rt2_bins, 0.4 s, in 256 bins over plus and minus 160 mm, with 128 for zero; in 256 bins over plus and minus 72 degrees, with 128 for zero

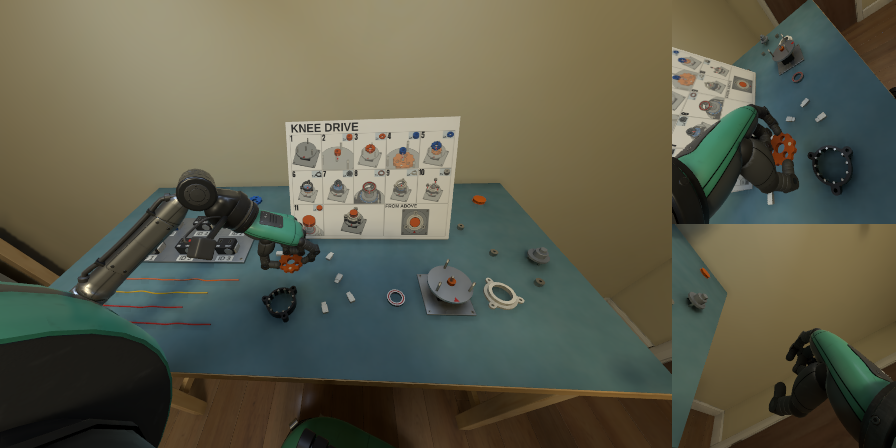R 455 -438 132, 61 -34 -71, 79 22 57, 22, tips 17 21 107, 17 73 108, 6 44 75, -10 40 66, -22 39 59. L 357 239 78, -1 1 -100, -54 84 1, 25, tips 16 -20 107, 17 -74 108, 6 -45 63, -10 -43 56, -22 -42 51. Base. Head 22 36. Camera 136 33 450, 67 30 -68, 37 -93 -5

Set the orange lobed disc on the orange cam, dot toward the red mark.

0 128 128 128 128 128 128 196 128 128 128 128 128 128 128 128 128 128 128 128 128 128 128 156 59 135 128 128 109 229 128 128 128 128 128 128 128 128 128 128 128 128 128 128 128 128 128 128 128 128
